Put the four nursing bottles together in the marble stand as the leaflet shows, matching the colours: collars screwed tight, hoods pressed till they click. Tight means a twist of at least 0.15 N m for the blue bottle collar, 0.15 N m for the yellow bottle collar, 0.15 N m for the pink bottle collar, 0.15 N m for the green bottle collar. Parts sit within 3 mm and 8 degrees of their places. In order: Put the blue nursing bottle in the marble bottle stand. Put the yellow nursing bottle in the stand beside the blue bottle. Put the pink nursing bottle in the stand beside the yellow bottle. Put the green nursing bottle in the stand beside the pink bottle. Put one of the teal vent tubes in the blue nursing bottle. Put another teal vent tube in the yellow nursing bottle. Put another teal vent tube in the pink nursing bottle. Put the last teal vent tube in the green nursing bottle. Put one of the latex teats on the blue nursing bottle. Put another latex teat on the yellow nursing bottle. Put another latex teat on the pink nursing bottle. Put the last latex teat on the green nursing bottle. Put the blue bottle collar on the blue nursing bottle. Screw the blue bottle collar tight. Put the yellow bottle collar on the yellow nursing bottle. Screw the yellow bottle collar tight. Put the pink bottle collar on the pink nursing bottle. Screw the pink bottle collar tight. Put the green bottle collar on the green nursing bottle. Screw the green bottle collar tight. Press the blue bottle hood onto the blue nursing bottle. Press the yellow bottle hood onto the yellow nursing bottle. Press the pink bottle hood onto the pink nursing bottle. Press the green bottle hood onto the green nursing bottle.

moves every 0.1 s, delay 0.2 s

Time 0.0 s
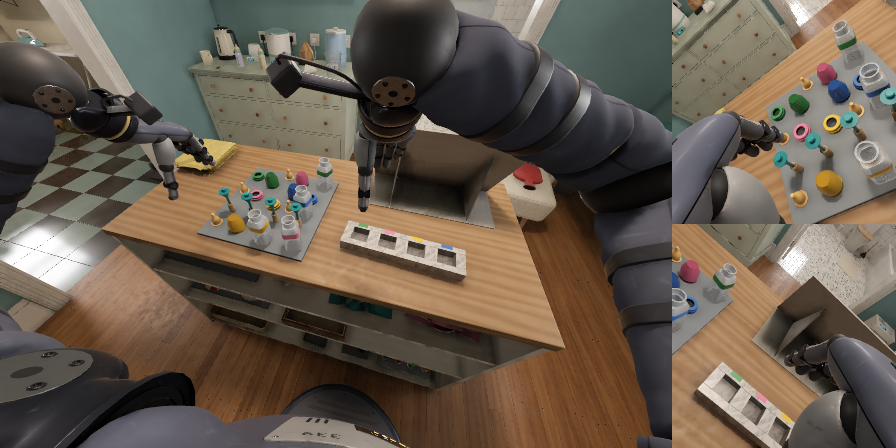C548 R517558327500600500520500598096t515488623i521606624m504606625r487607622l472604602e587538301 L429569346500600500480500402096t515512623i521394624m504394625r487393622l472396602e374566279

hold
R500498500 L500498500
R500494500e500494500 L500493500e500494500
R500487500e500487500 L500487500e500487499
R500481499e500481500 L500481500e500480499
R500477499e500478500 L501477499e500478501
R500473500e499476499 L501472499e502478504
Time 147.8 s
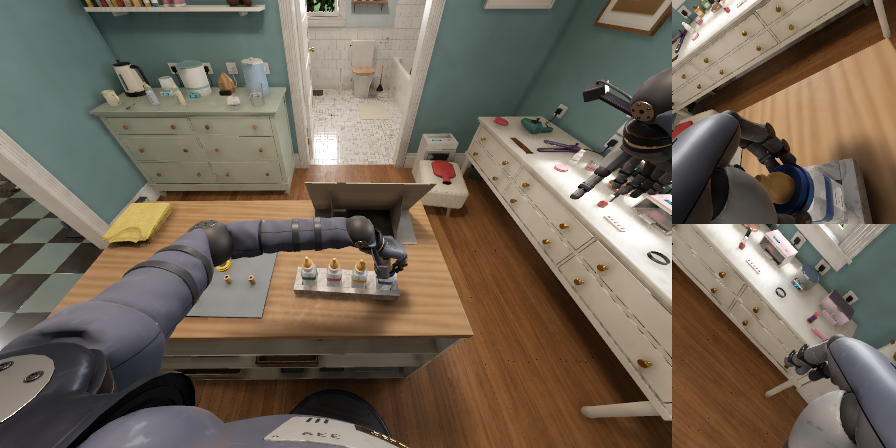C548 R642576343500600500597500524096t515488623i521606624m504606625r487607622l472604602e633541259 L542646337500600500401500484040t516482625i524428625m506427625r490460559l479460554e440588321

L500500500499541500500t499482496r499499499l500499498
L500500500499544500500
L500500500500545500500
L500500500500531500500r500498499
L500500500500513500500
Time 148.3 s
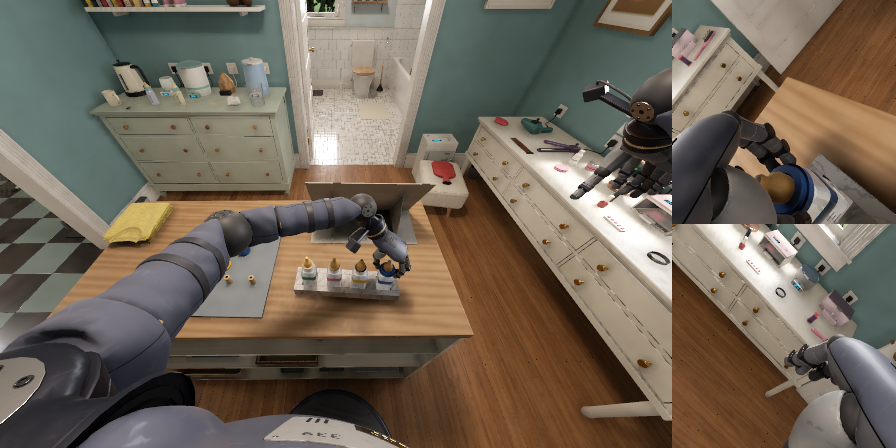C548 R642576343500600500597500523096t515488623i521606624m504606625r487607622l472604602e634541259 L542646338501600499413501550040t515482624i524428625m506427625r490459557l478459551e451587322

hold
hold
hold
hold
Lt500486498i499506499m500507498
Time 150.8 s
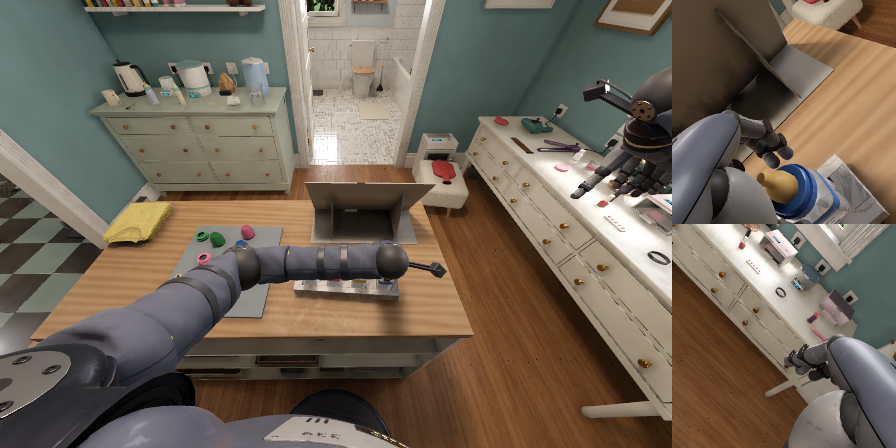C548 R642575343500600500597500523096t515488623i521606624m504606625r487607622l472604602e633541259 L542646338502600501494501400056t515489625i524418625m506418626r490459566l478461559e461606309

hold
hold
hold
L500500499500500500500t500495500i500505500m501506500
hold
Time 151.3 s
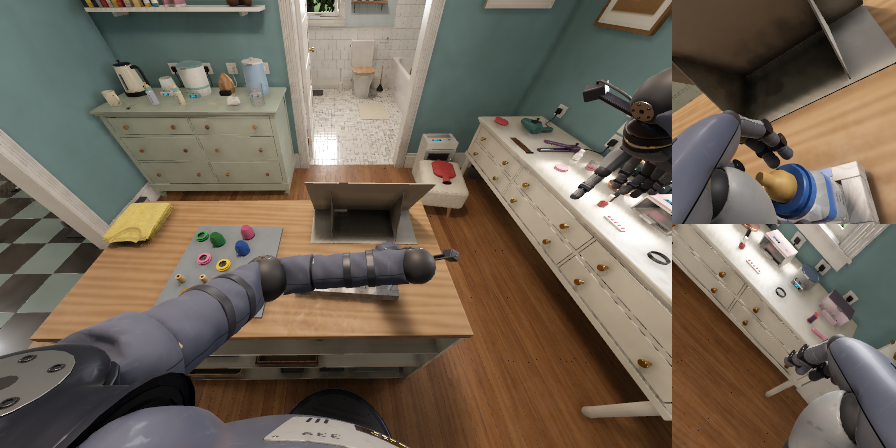C548 R642576343500600500597500524096t515488623i521606624m504606625r487607622l472604602e633541259 L542646338500600502523502403056t515489625i524418625m506418626r490459566l478461559e466606308

Li500505500
Lt500496500i500505500m500506500
Lt500496500i500505500m500506500
Lt500496500i500505500m500506500
L500500500500510500500t500499500i499500500m500502499
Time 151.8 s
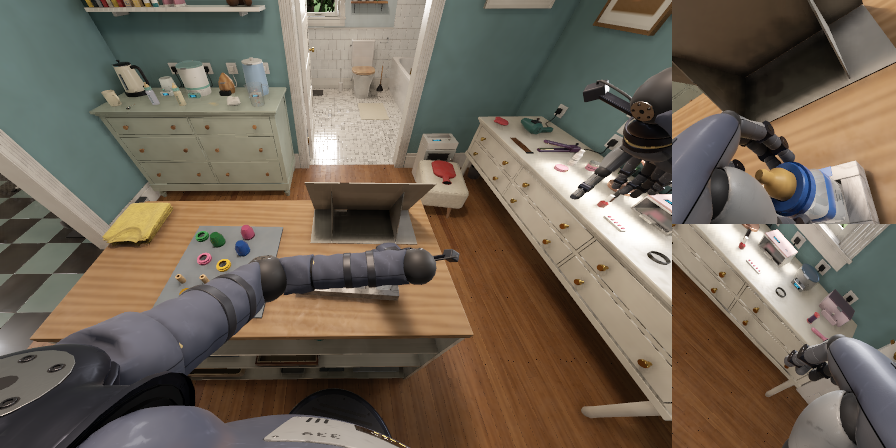C548 R642576343500600500597500524096t515488623i521606624m504606625r487607622l472604602e633541259 L542646338500600502523502403045t515484625i524424625m507424626r490459566l478461559e466606308

L501500500500531500500t501492499i499502500m500504499r500500499l501500500
L500500500500547500500t501485497i499505499m499506497r500500497l501500498
L499500500499553500500t501480496i500508498m499509497e452483518
L498500500499554500500t500482496r500500497l501500497
L499500500500554499500i499510498m500511497r500500497
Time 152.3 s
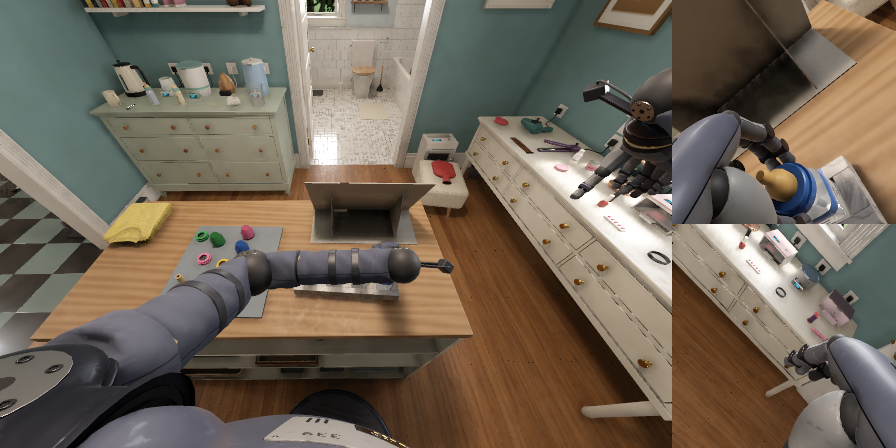C548 R642576343500600500597500524096t515488623i521606624m504606625r487607622l472604602e633541259 L542646338501600502484502401042t515483625i523426626m506427626r490459565l479461559e456604312

L500500499500552499500t500482497l501500498e471472515
L500500499499547499500r500500497l500500498
L499500500499543500500
L499500500499540500500i500508499m500509498r500500497l500500498
L499500501499537499500e508483508
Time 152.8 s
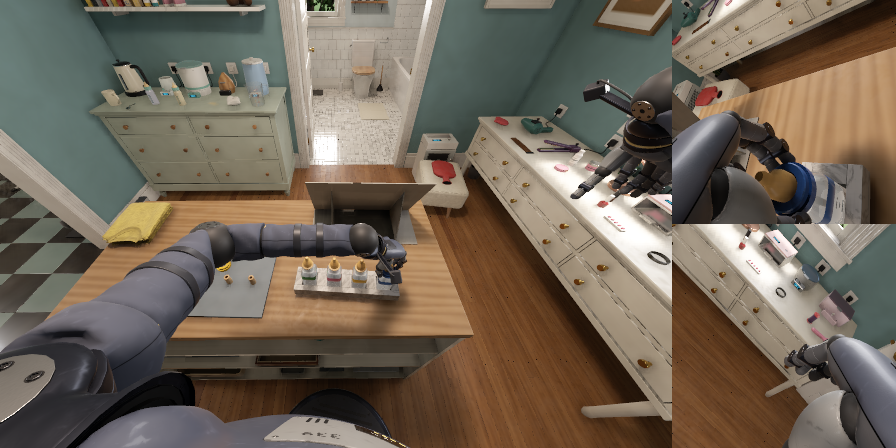C548 R642575343500600500597500524096t515488623i521606624m504606625r487607622l472604602e633541259 L542647337501600500410501456041t515483624i523427625m506428625r490459561l479460555e440590320

L500500501499537499500r500499497l500499498
L500500500500539500500
L500500499500542500500
L500500499500541500500t500482496i499509498m500510497r499499499l500499499
L500500500500536500500t499488498i499507499m500507498
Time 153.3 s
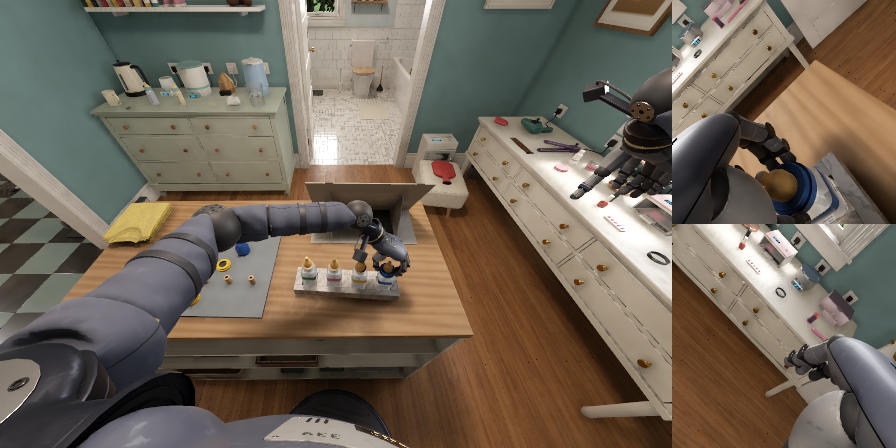C548 R642576343500600500597500523096t515488623i521606624m504606625r487607622l472604602e633541259 L542647338501600499403501526041t515482624i524427625m506427626r490459557l479460552e445584323

L500500500500526500500t498487498m500507498r499499499l500499499
L499500499500513500500t496484497i499508499m500507498r500499499
Lt495482496i499509498m501507498
Li500510498m501508498
Lt495482496
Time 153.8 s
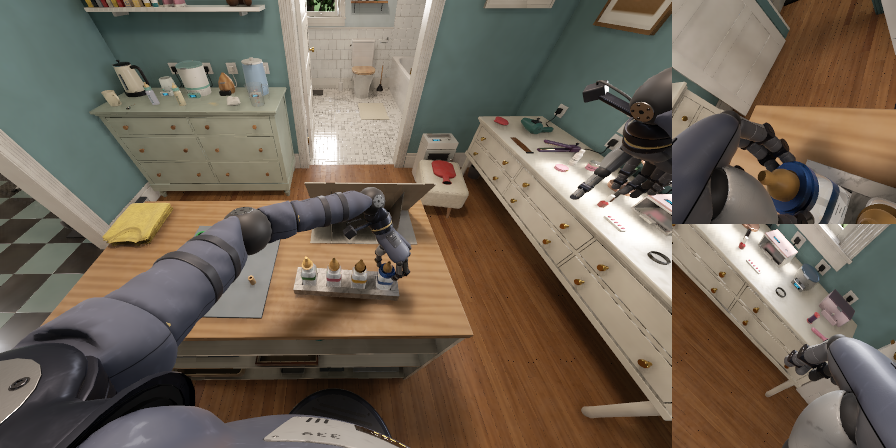C548 R642576343500600499597500523096t515488623i521606624m504606625r487607622l472604602e633541259 L542647338501600498430502571040t518483625i523426625m506429625r490458556l478458551e458585322

Lt497490498i500505499m500504499
L500500500500501500500t500499500i499500500m500501500
L501500500500502500500t500501500i499498500m500499500
Lt500503500i500497500m500497500
L500500500500492500500t500503500i500496500m500496500
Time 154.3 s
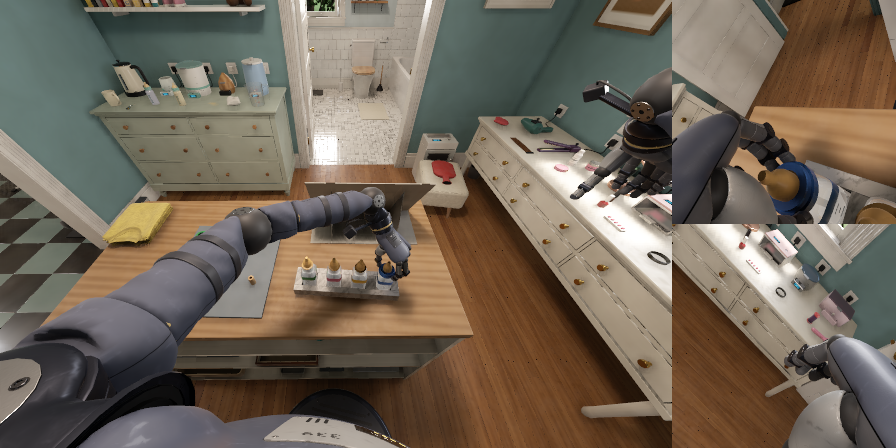C548 R642576343500600500597500524096t515488623i521606624m504606625r487607622l472604602e633541259 L542647338501600498430502572041t517483624i523426625m506428626r490457556l478458551e459585322

L499500500500473501500t499506500i500494500m500490500r500501502l500501501e470499503
L499500500501459500500t499504500i500495500m500492500r500501504l500502504
L499499500501457499500t498502500l500501503
L499499499500460499500t498499500i501499500r500501506l501501505
L500499499500462499500
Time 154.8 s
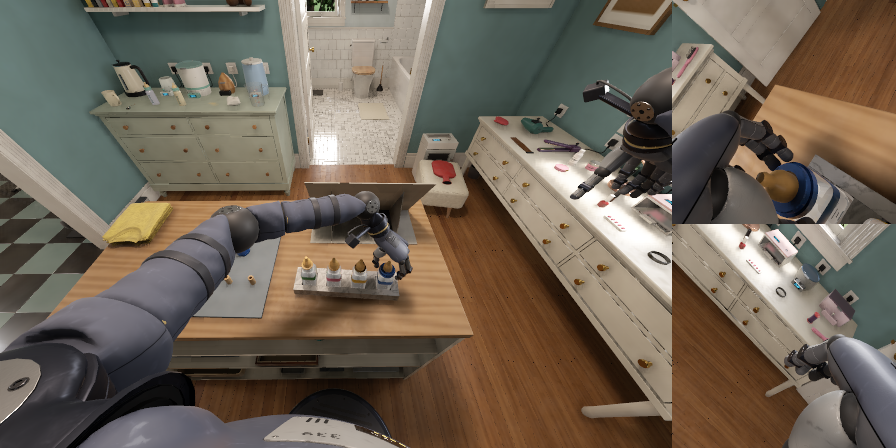C548 R642576343500600499597500524096t515488623i521606624m504606625r487607622l472604602e633541259 L542647338500600499411500545055t517489625i523420625m506419626r490458558l478459552e450584323

L501500499500464499500r500501505l500500503e484514493
L501500499499463499500r500501503l500500502e490536482
L499500500499459500500r500500502l500500502e497540479
L498499502500456500500r500500501
L500500501501454500500
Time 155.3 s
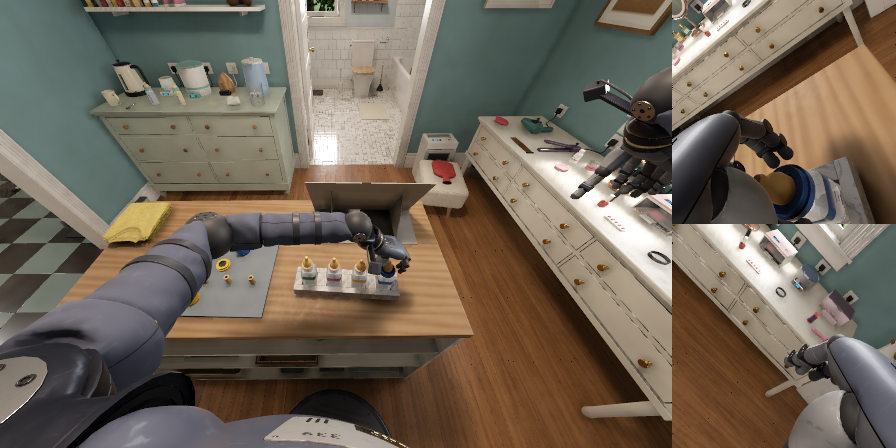C548 R642576343500600499597500524096t515488623i521606624m504606625r487607622l472604602e633541259 L542647337502600499403501477055t515488625i524419625m506418626r490460565l478460558e439590320

L501500500501455501500l501501501
L501500500500470501500
hold
hold
hold
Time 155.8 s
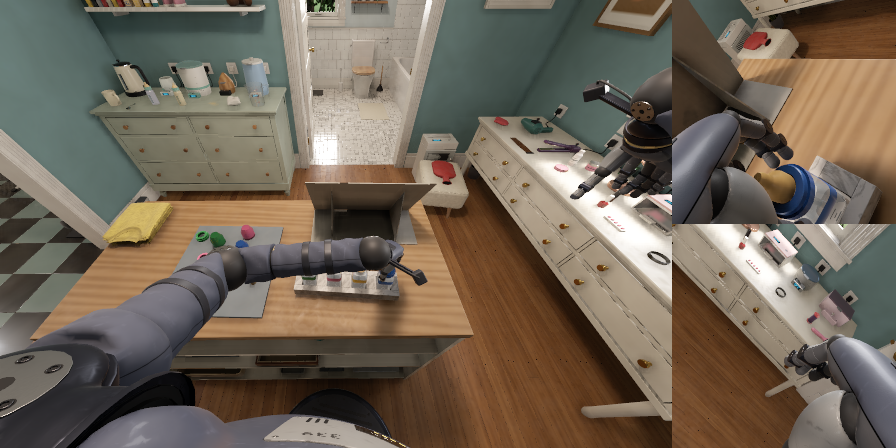C548 R642576343500600500597500523096t515488623i521606624m504606625r487607622l472604602e633541259 L542646338502600500444502417055t515488625i524419625m506418626r490460566l479461560e446604312

hold
hold
Lt500495500i500505500m501505500
L500500500
Li500505500m500505500
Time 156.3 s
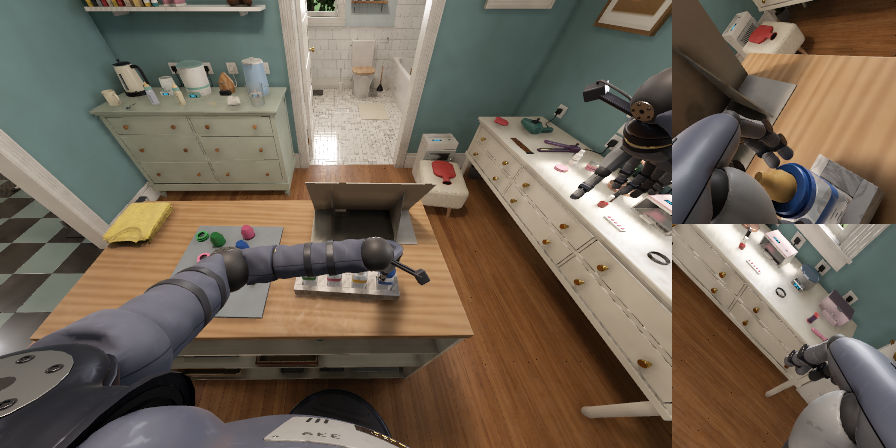C548 R642575343500600500597500524096t515488623i521606624m504606625r487607622l472604602e634541259 L542647338501600500445501416055t515488625i524419625m506418626r490460566l479461560e447604312

Lt500496500i500505500m500506500
Lt500496500i500505500m500506500
Lt499500500i500505500m500506500
L500500500500508500500t500497499i500501500m500502499
L499500500500523500500t500490498i499503499m500504498r500500499l500499498
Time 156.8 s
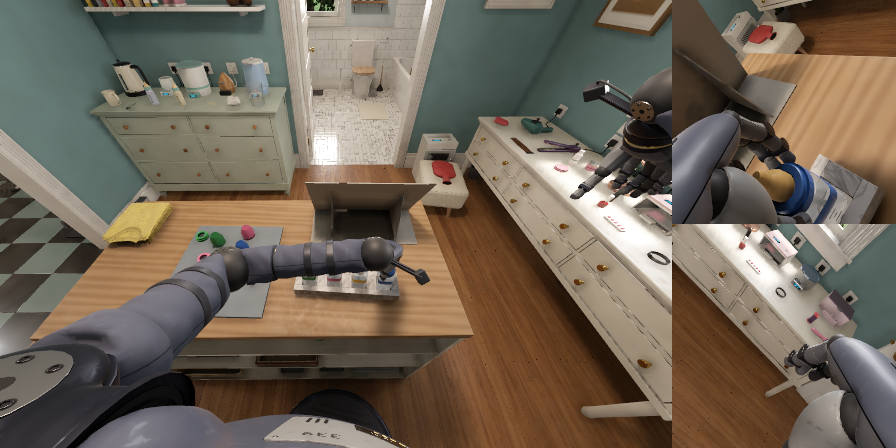C548 R642575343500600500597500524096t515488623i521606624m504606625r487607622l472604602e634541259 L542647338501600500445501416043t515484625i524426625m506425626r490460566l479461560e447604312

L499500500500530500500t501482497i499505499m500506498r500500497l500500497e482483511
L499500500500527499500t500481497i499508499m500507498
L500500499500518499500t498482497i499510498m500508498r500500497l501500497
L500500499500509500500t495483497r500500497
L501500499500503500500t493484497l501499498
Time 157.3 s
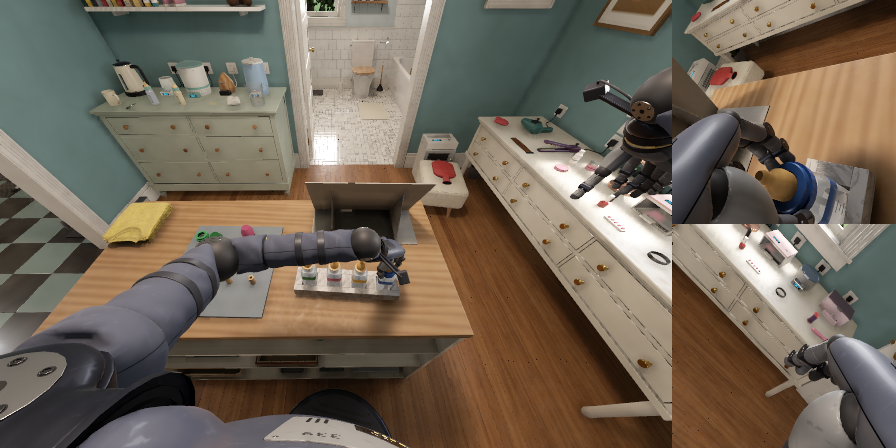C548 R642575343500600500597500524096t515488623i521606624m504606625r487607622l472604602e634541259 L542647338501600500419501441041t519482624i523426626m506427625r490460563l479461557e441598315

Lt492483496r500500497l500500498
hold
Lt496491498i500505499m501503499r500500499
L500499500t501500500i500501500m500501500r500500501l500500501
Lt500502500i500498500m500498500
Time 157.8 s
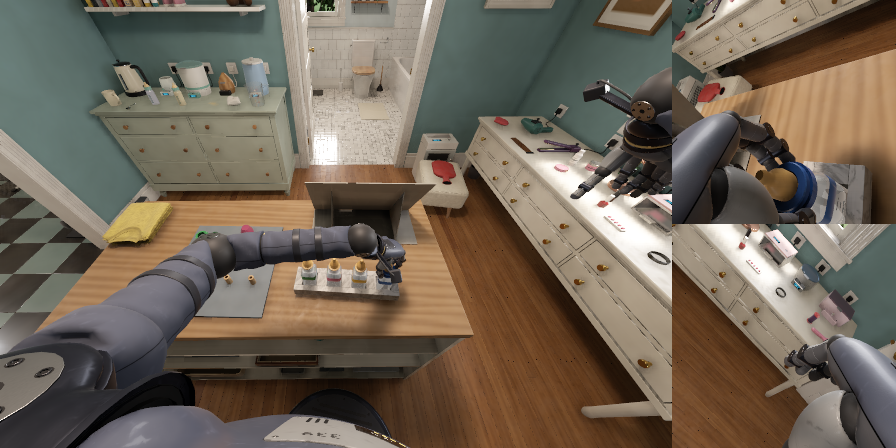C548 R642575343500600500597500524096t515488623i521606624m504606625r487607622l472604602e633541259 L542647338502600500416501446040t520482624i523426625m505428625r490460560l479461554e440597316

Lt500503500i500497500m500497500
L500492500t499503500i500496500m500496500
L499480500t498506500i500493500m500492500r500500502l501500502
L498471501500498500500t497505500m501493500r500500503l500500502
L497467501500495500500t496503500r500499503l500501502
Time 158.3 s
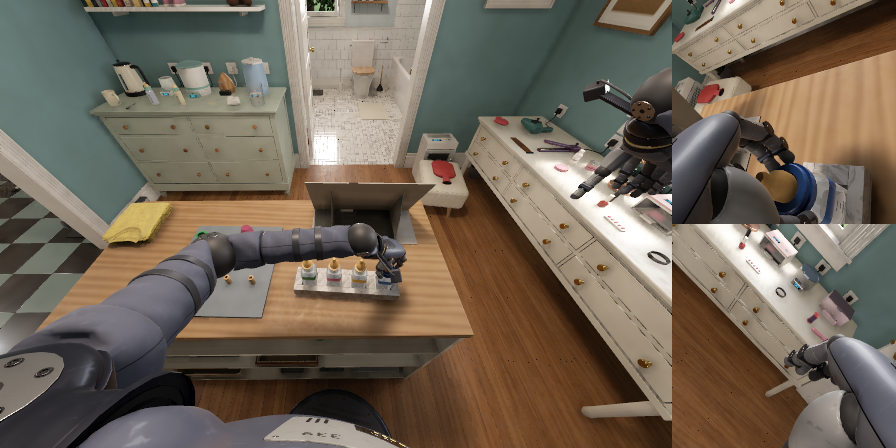C548 R642575343500600500597500524096t515488623i521606624m504606625r487607622l472604602e633541259 L542645338502600500415501447046t521485624i524423625m505424625r490460561l479461555e440597316

L492468505500491500500t496501500r500500503l500500502
L483474510500486500500e491488505
L471481515500481501500l500500502
L461488517499477501500r499500501
L456494518500475500500
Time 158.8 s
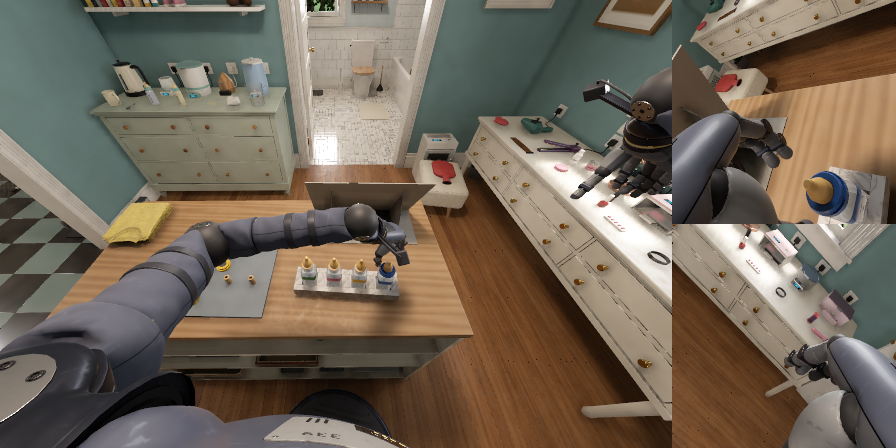C548 R642575343500600500597500524096t515488623i521606624m504606625r487607622l472604602e633541259 L538630340502600501423502436057t516490624i523418625m506417625r491460565l479461558e437591319

L454499518500475500500
L453501516500475500500
L453503515500474501500e475499491
L453505513500474501500
L453506512500475501500
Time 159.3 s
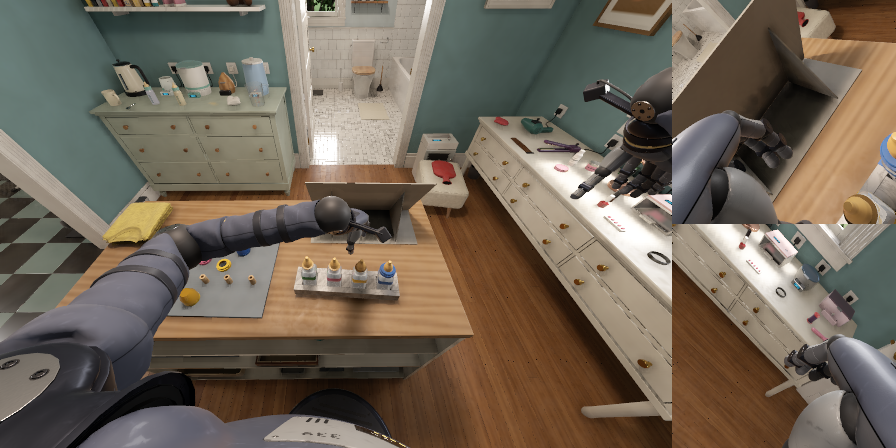C548 R642575343500600500597500524096t515488623i521606624m504606625r487607622l472604602e633541259 L515626350502600501458502409057t515490624i523418625m506417625r490460566l478461559e424591316

L453507511500475500500
L452507511500475500500
L452507510499475501500e480498490
L452508509500475501500e482498490
L452508508500475501500e483499489
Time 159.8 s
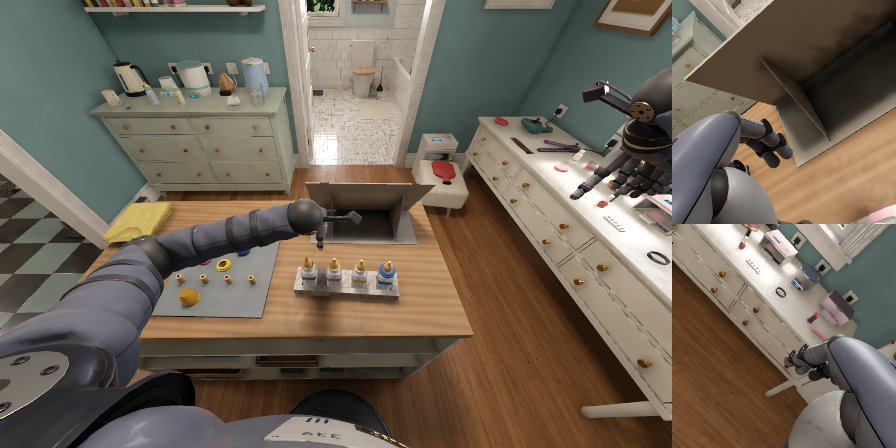C548 R642576343500600500597500524096t515488623i521606624m504606625r487607622l472604602e633541259 L489630356501600502505501400057t515490624i523418625m506417625r490460566l478461559e412592309

L452509506500475501500e483499488
L452510505500475500500e484499488
L452510504500475500500e485498489
L452510504500475501500
L452510503500475501500
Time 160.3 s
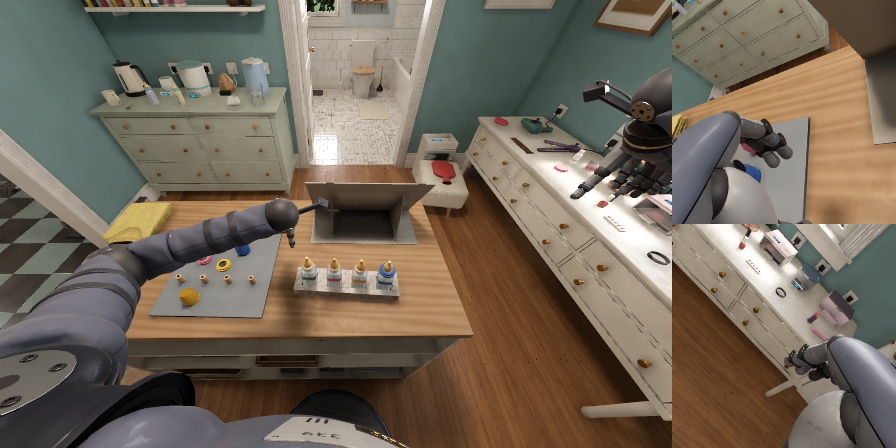C548 R642576343500600500597500524096t515488623i521606624m504606625r487607622l472604602e633541259 L463634360500600502550501413057t515490624i523418625m506417625r490460566l478461559e402591303

L452511501499475500500
L452511500499475500500
L452511499500474501500
L453512498500474501500
L453513497500475500500e490497491
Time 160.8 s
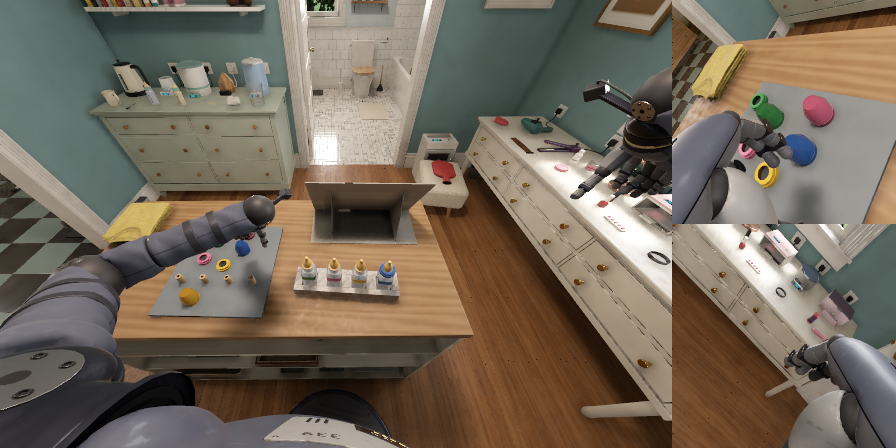C548 R642575343500600500597500524096t515488623i521606624m504606625r487607622l472604602e633541259 L437640361500600501584501445057t515490624i523418625m506417625r490460566l478461559e395590297

L453514496500475500500e491496492
L455517495500476501500
L461520493500477501500
L470521494500480500500
L483519496500486500500
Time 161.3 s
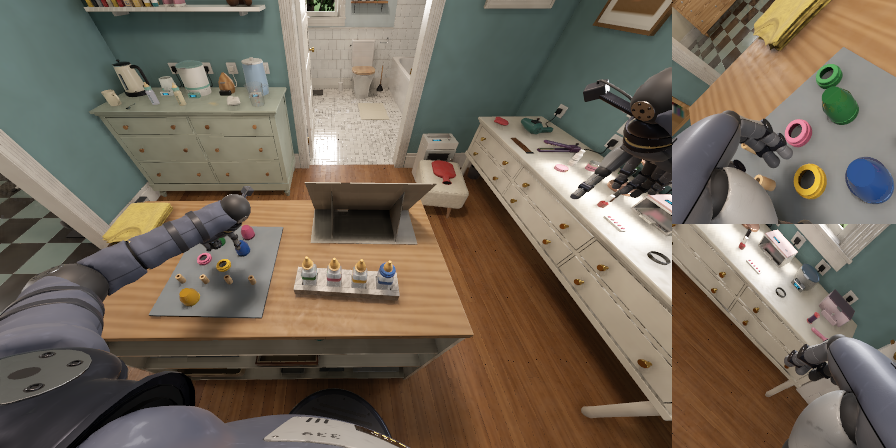C548 R642575343500600500597500524096t515488623i521606624m504606625r487607622l472604602e633541259 L412648359499600500599501490057t515490624i523418625m506417625r490460566l478461559e391590292

L493514498500492501500
L498506499500496501500
hold
hold
hold
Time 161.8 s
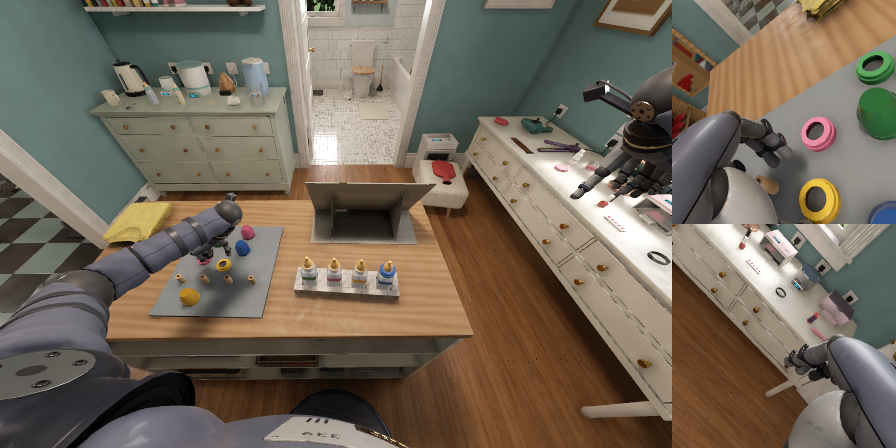C548 R642576343500600500597500524096t515488623i521606624m504606625r487607622l472604602e633541259 L403656357498600500599502513057t515490624i523418625m506417625r490460566l478461559e392593291

L500510500
L500521500
L501528500
L500527500500500499500
L500522500
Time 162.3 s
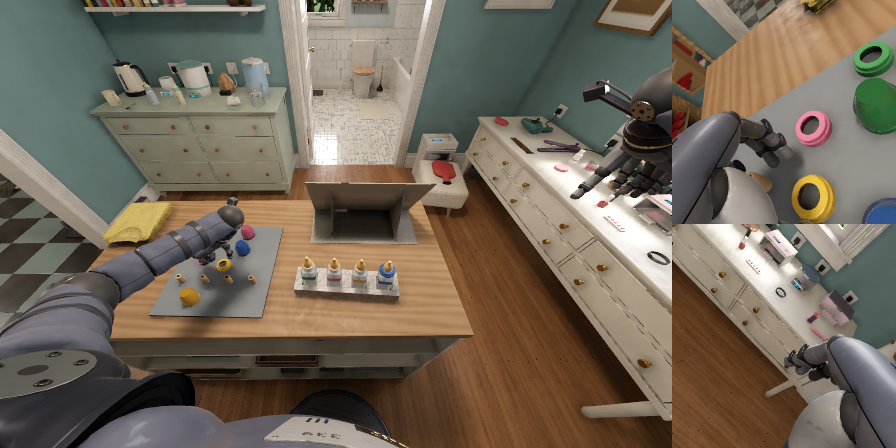C548 R642575343500600500597500524096t515488623i521606624m504606625r487607622l472604602e633541259 L403662357498600500599502513057t515490624i523418625m506417625r490460566l478461559e393594291

L500516499
L500508499
L500502500
hold
hold
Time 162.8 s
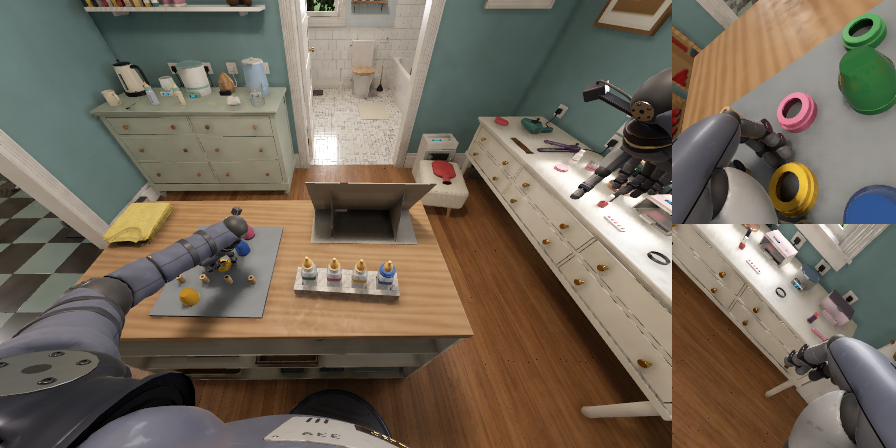C548 R642575343500600500597500524096t515488623i521606624m504606625r487607622l472604602e633541259 L403671357499600500599501513057t515490624i523418625m506417625r490460566l478461559e396599291

Lt500495500i500504500m500504500
Li500505500m500505500
L500500500t500495500i500505500m500505500
Lt500496500i500505500m500505500
Lt499496500i500505500m500505500
Lt499496500i500505500m500505500
Lt500501500i500502500m500505500
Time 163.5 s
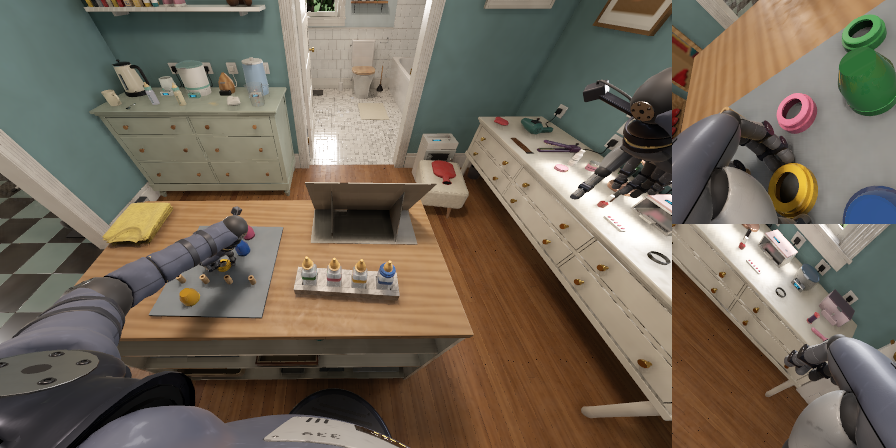C548 R642575343500600500597500524096t515488623i521606624m504606625r487607622l472604602e633541259 L403671357499600500599501513047t516485624i523423625m506423625r490460566l478461559e396599291

Lt500497500m500501500
Lt501491499i500503499m500502499r500499498l501500499
Lt501486498i500505499m500503498r500500497l501499497
Lm500504498
Lt501488498i499507499m500506498r500500497
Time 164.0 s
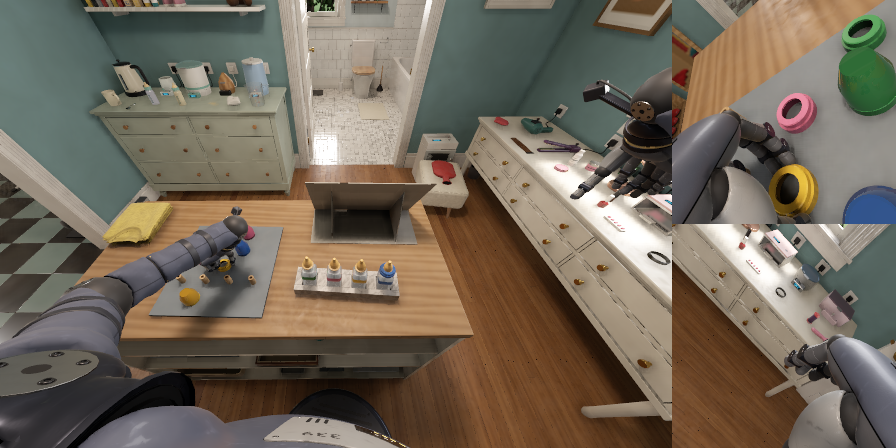C548 R642575343500600500597500524096t515488623i521606624m504606625r487607622l472604602e633541259 L403671357499600500599501513042t515483625i524426625m506426625r490460565l479461559e396599291

Lr500500497l501500498
Lm500506499l500500498
Lr500500497l500500498
L500498500
L501488501500502500500r500499497l500499498e494492501
L503475503500505500500
L514464508500510500500
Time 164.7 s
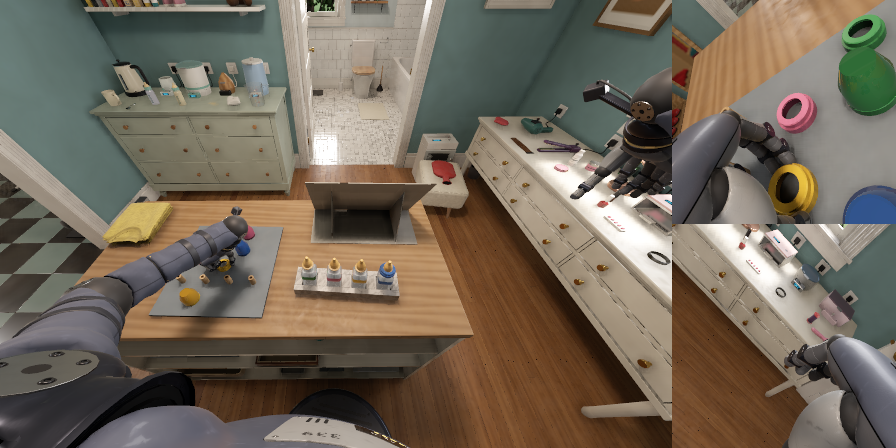C548 R642575343500600500597500524096t515488623i521606624m504606625r487607622l472604602e633541259 L403670357499600500599501513041t515482624i524426625m506426625r490460560l478460554e396599291

L527458514500515500500r500499498l500499498
L541461519500518500500
L551468520500519500500
L558474518500519500500r500498499e521499522
L560477514500519500500e524499523
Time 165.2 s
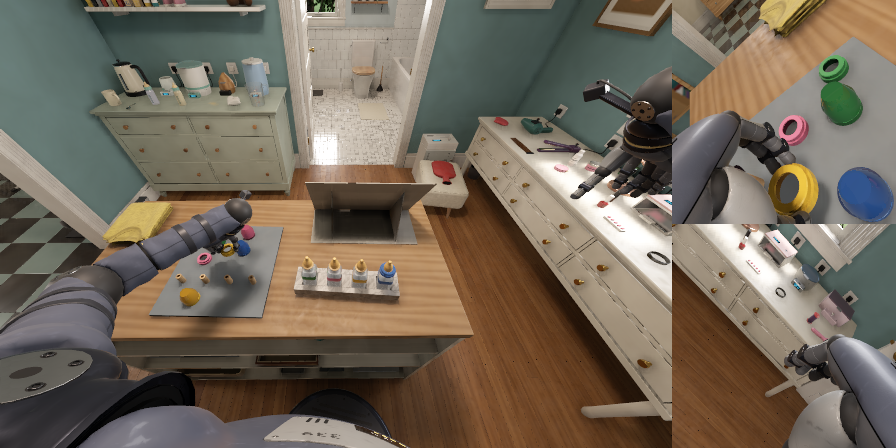C548 R642575343500600500597500523096t515488623i521606624m504606625r487607622l472604602e634541259 L414652363499600500600501492041t515482624i524426625m506426625r490459557l478458551e395593295

L561479510500519500500e526500521
L562480506500520500500e527501520
L563482501500520500500e528501518
L563483497500519500500e529501517
L563484493500519500500e530501516
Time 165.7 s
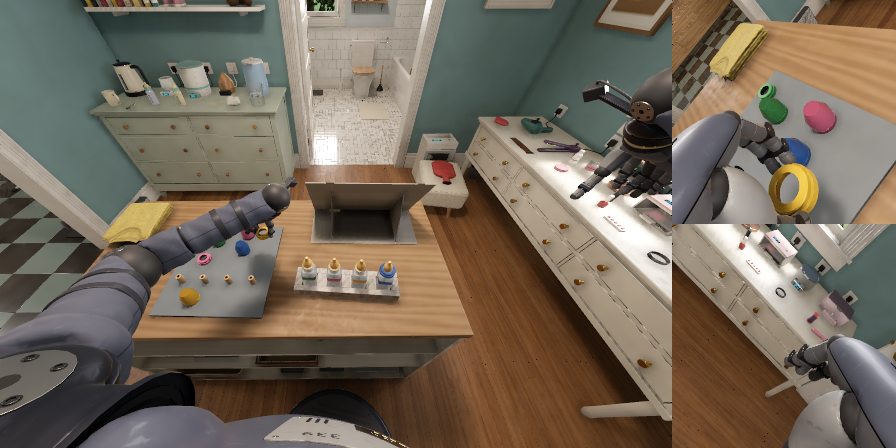C548 R642575343500600500597500523096t515488623i521606624m504606625r487607622l472604602e633541259 L449639370499600500589501454041t515482624i524426625m506426625r490457556l478458551e411593308

L563485489500519499500e530501514
L562486485500519499500e531501512
L561487480500519500500e532500511
L559489475500519500500e532501509
L558490472500519499500e532501507
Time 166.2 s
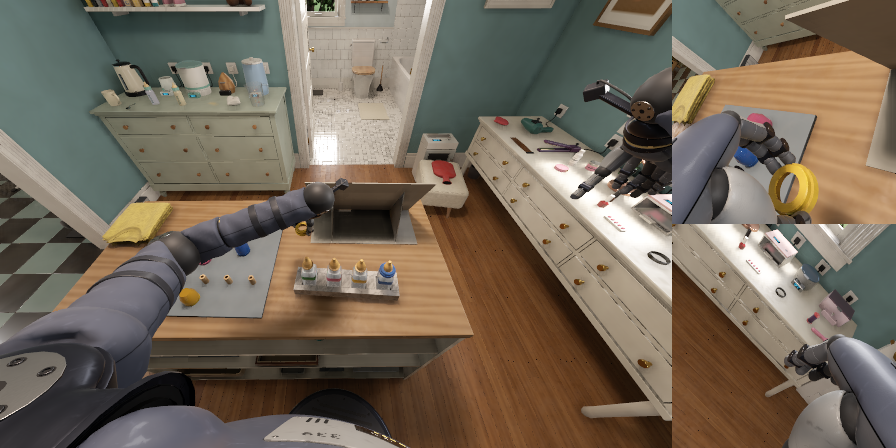C548 R642575343500600499597500523096t515488623i521606624m504606625r487607622l472604602e633541259 L480631365499600501570501428041t515482624i524426625m506426625r490457556l478458551e424593314

L556494468500519500500e532502505
L553496465500519500500e532503503
L545501464500517499500e527505500
L535506467499515499500e520506498
L521514476499510500500
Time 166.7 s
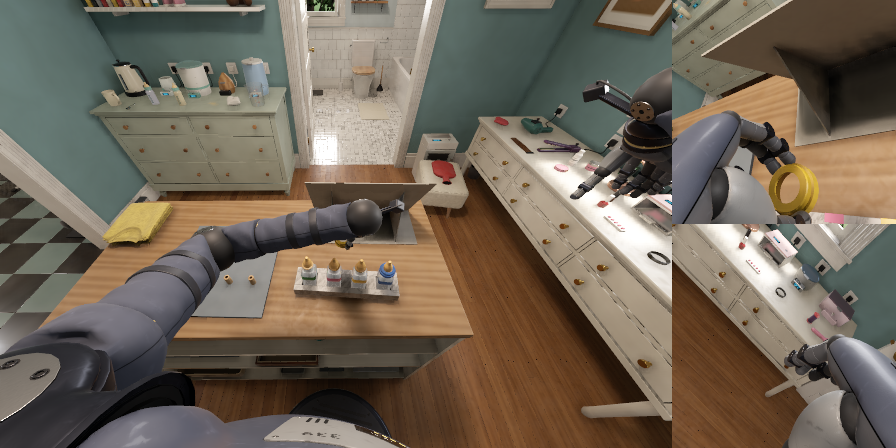C548 R642576343500600499597500524096t515488623i521606624m504606625r487607622l472604602e633541259 L511627350499600502540502408041t515482624i524426625m506426625r490457556l478458551e442594318

L510520488500506500500
L503524496
L500524499
L499515500
hold
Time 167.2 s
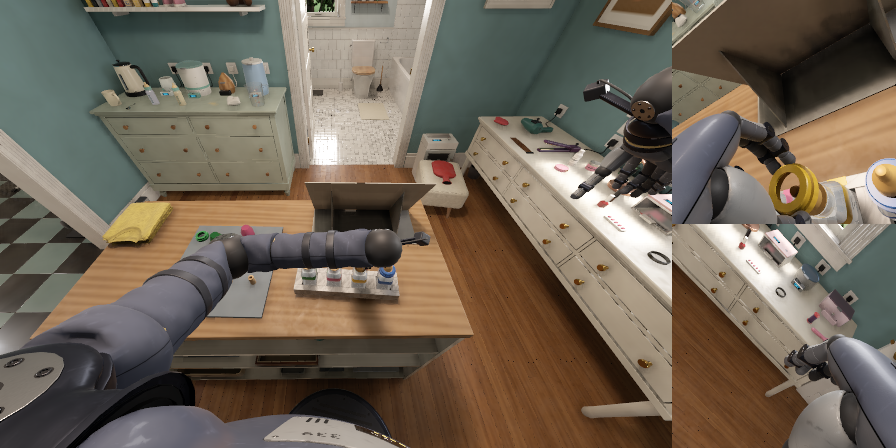C548 R642575343500600500597500523096t515488623i521606624m504606625r487607622l472604602e633541259 L522635339499600501524501403041t515482624i524426625m506426625r490457556l478458551e448598316

hold
hold
L500501500
L500503500
L500505499500500499500
L500505499
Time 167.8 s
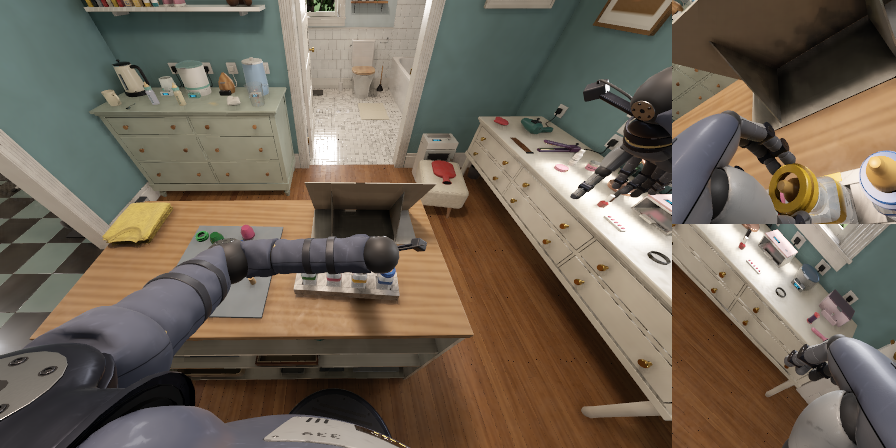C548 R642575343500600500597500524096t515488623i521606624m504606625r487607622l472604602e633541259 L522639339500600501524501403041t515482624i524426625m506426625r490457556l478458551e447600315

L500505500
L500506500
L500506500
L500505500
L500505500
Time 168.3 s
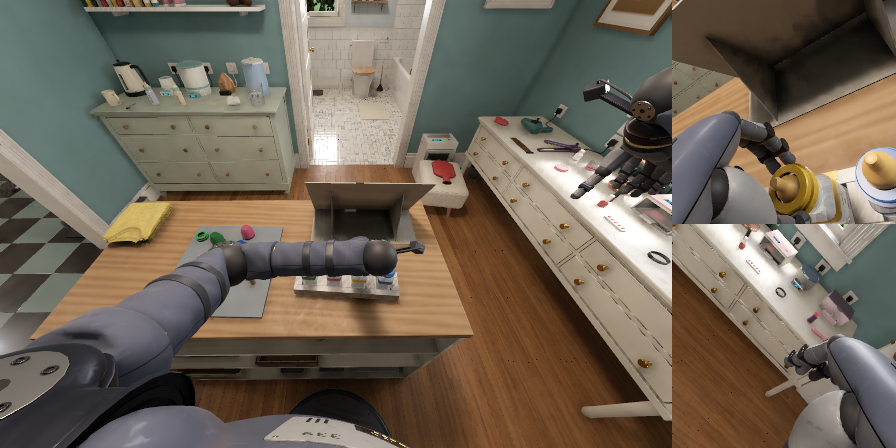C548 R642575343500600500597500524096t515488623i521606624m504606625r487607622l472604602e633541259 L522642339501600501524501403041t515482624i524426625m506426625r490457556l478458551e447601314

L499505499
L499504499
L500502500
hold
hold
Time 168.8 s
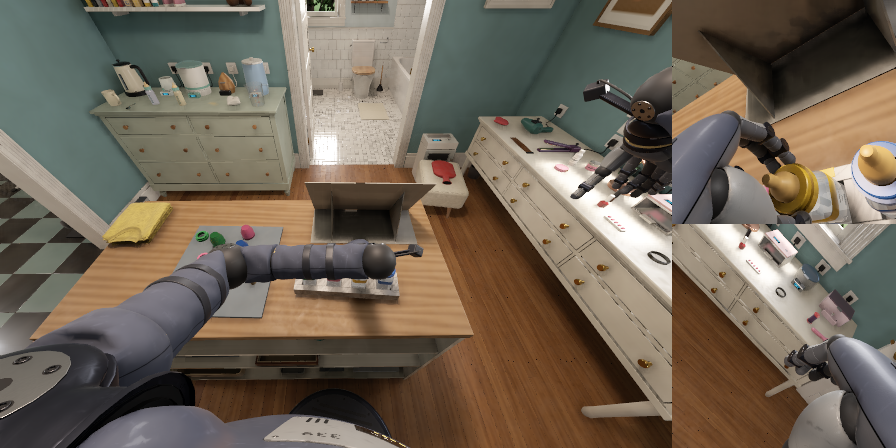C548 R642575343500600500597500524096t515488623i521606624m504606625r487607622l472604602e633541259 L522644339501600501524501403041t515482624i524426625m506427625r490457556l478458551e446602313

L500500500499521500500e479489506
L500500500499542500500
L499500500500551500500
L499500500500552499500e456474506
L499501499500552499500
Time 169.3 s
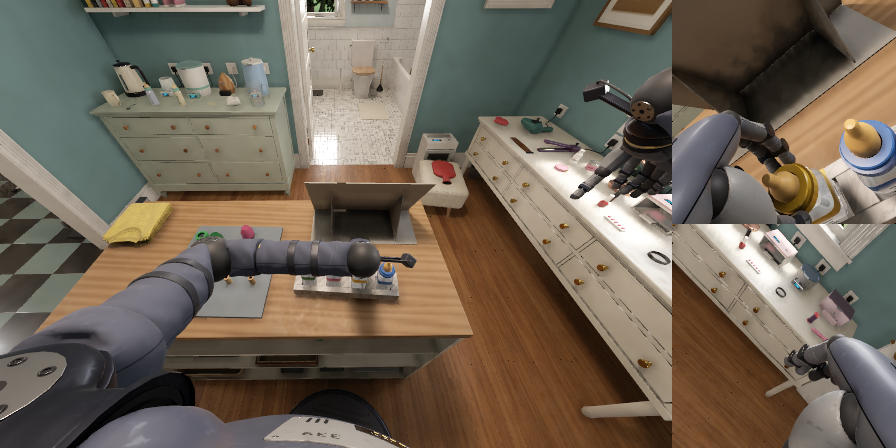C548 R642576343500600500597500524096t515488623i521606624m504606625r487607622l472604602e633541259 L522645339500600500476500403041t516482624i524426625m506427625r490457556l478458551e434597315

L500501499499551499500
L500501499499547500500
L500501500500543500500e492465512
L499501500500539499500
L499501501499535499500
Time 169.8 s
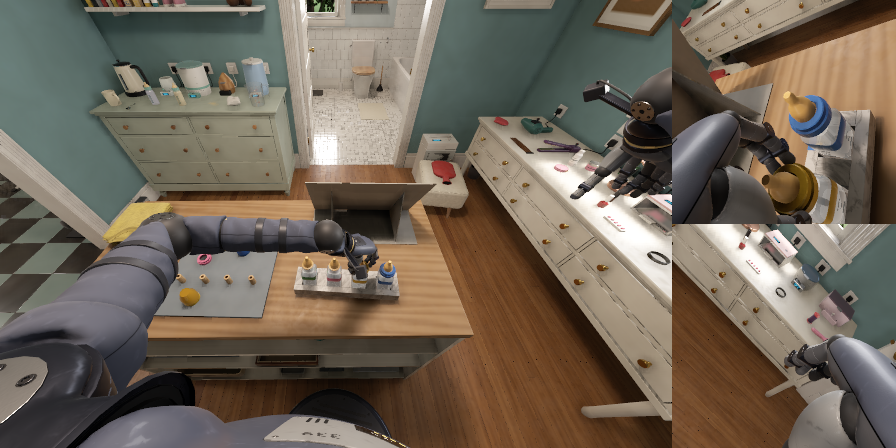C548 R642575343500600500597500524096t515488623i521606624m504606625r487607622l472604602e633541259 L522645339500600499413499451041t516482624i524426625m506427625r490457556l478458551e422585318

L499501501499533500500
L499501501500534500500
L500501500500537500500
L500501499499539500500
L500501499499543500500
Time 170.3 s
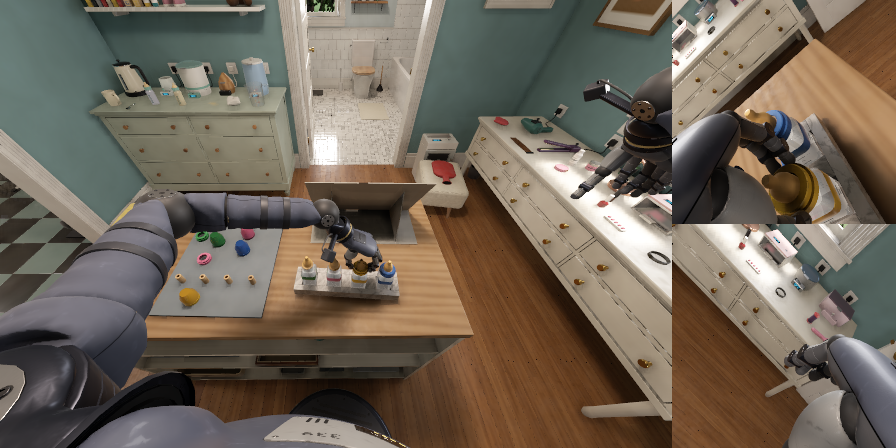C548 R642575343500600500597500523096t515488623i521606624m504606625r487607622l472604602e633541259 L522645339500600499401500514041t516482624i524426625m506427625r490457556l478458551e425574323

L499501500500547500500
L500500500500536500500
L500500500500516500500
hold
hold
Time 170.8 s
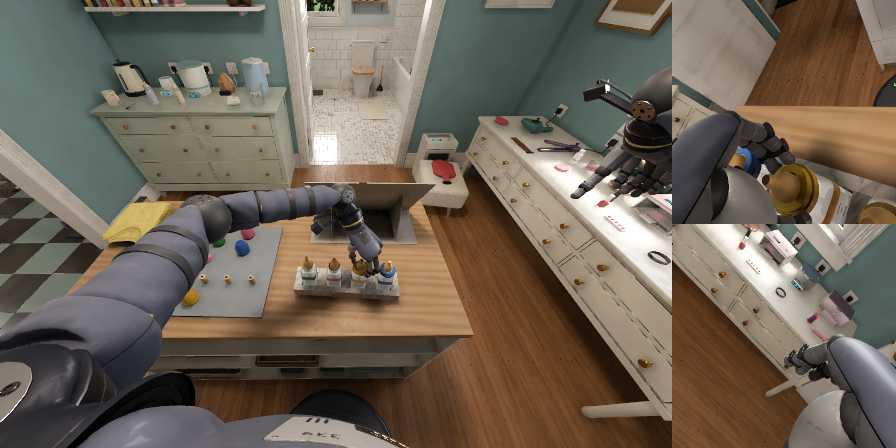C548 R642575343500600500597500523096t515488623i521606624m504606625r487607622l472604602e633541259 L522645339500600499433501574041t516482624i524426625m506427625r490457556l478458551e439579325

hold
hold
L500500500500501500500t499490498i500505499m500504499
Lt500496500i500502500m500501500
L499500500500501500500t500501500i500499500m500499500
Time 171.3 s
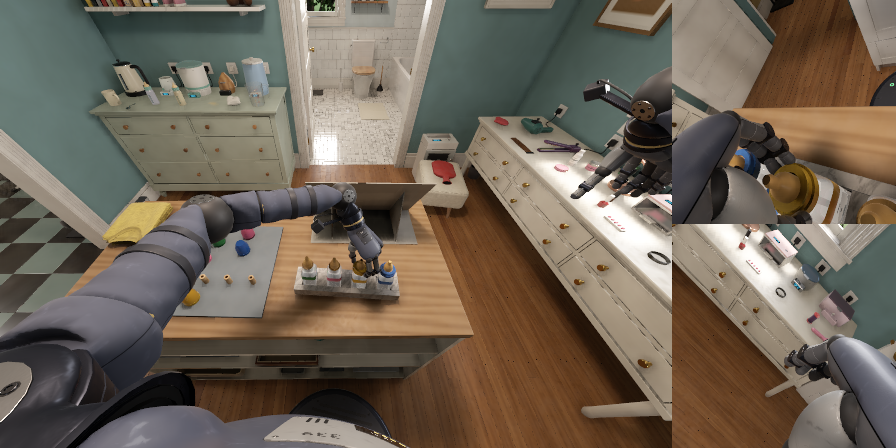C548 R642575343500600500597500524096t515488623i521606624m504606625r487607622l472604602e633541259 L522644339500600499433501574041t516482624i524426625m506427625r490457556l478458551e441579325

L499500500500498500500t500502500i500498500m500498500
L500500500500480501500t500503500i500497500m500497500
L500501500500461501500t500504500i500496500m500496500
L499500500500455499500t500504500i500495500m500494500r500501502l500501501e462494494
L499499499500457499500i500496500r500502506l501502505
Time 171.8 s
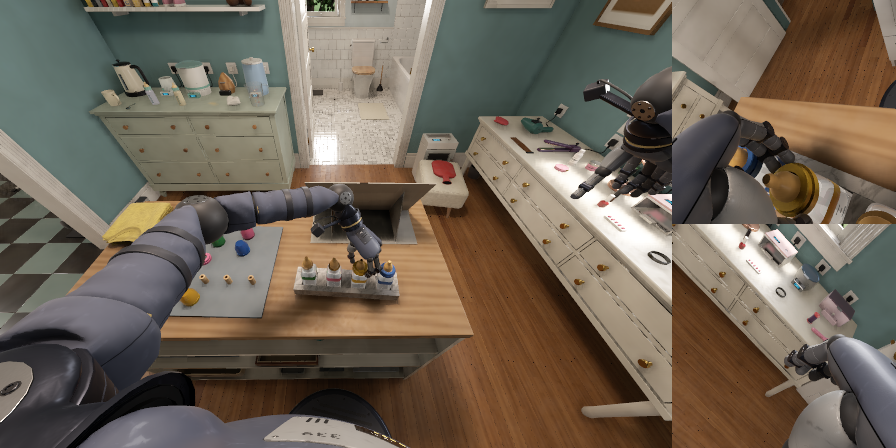C548 R642575343500600499597500524096t515488623i521606624m504606625r487607622l472604602e633541259 L522645339499600499420499561047t515485624i524423625m506424625r490457556l478458551e438579324

L500499500500461499500r500502505l501501504
L501501499500464499500l501502504
L501500500500466500500i500499500r500502503l500501504e488500496
L500500499500466500500r500502503l500501504
L499500499500464500500r500501503
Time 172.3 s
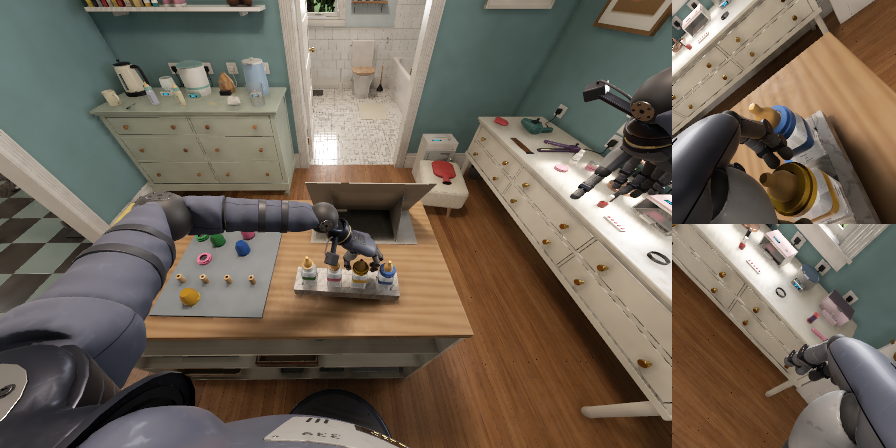C548 R642575343500600500597500524096t515488623i521606624m504606625r487607622l472604602e633541259 L522645339500600499400500491055t515488624i524419625m506419625r490459561l479461556e424575322

L500500500500463499500r500500502
L501500501501458500500
L501501501501453500500r500499501
L501501501501449500500r500499501e528530494
L500501501500448500500r500499501
